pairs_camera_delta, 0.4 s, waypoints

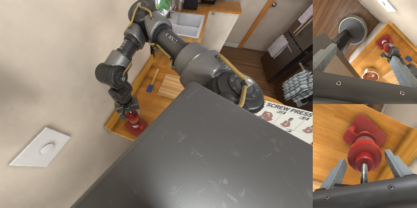R -144 57 601, 0 54 84, -97 22 -14, 79. L -253 34 116, 0 54 84, -11 -84 54, 110. Base. Head -49 57. Camera 1627, 0 -54 -84

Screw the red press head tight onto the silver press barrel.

R: position x=+0 y=+0 z=-1 rotation rx=+0.0 ry=-6.7 rz=-10.5 grip=-19 | L: position x=+0 y=+0 z=+0 | base forward=+0 left=+0 turn_left=+0.0 | head pan=+0.1 tilt=-0.1
